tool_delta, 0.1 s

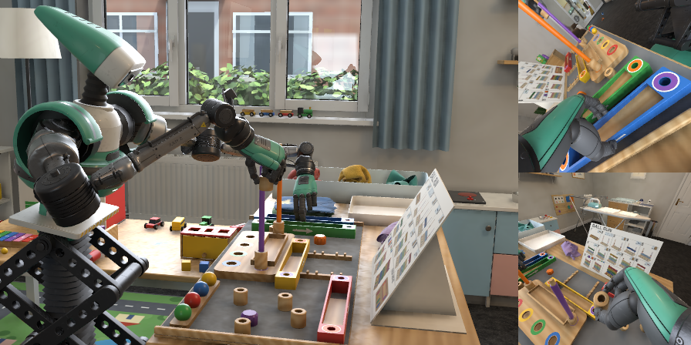R 21 273 1353, -1 85 52, 100 0 2, 14, tips 16 26 124, 15 65 125, 7 45 63, -10 43 56, -22 42 51. L 147 513 1927, 12 99 -2, 20 -1 98, 45, tips 15 -17 124, 23 -77 125, 7 -77 125, -9 -41 58, -21 -40 52. Base. Camera 549, 0 19 98, 100 -1 0

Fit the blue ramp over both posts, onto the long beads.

R500500500500500500486t501511498i501490497m500500500r500499500l500500500 L500500496500500500485t502478495i499512498m500511497r499499499l500500500 B500500500
